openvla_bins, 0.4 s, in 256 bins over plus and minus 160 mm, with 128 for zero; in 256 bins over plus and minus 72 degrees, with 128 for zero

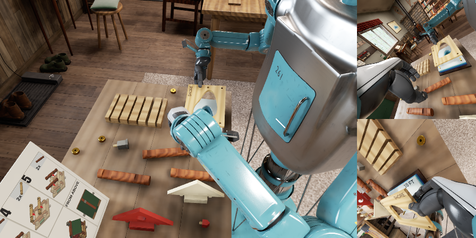R 89 -129 1009, 1 74 -67, -4 67 74, 2, tips 18 37 124, 21 55 125, 3 54 123. L 4 47 670, -6 56 83, 31 80 -52, 43, tips 15 -18 124, 21 -76 125, 4 -76 125. Base. Camera 748, 1 -69 -72

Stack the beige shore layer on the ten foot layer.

127 137 138 127 124 134 0 128 128 128 128 128 128 128 128 128 128 128 128 128 128 128 113 128 128 128 128 128 128 128 128 128 128 128 128
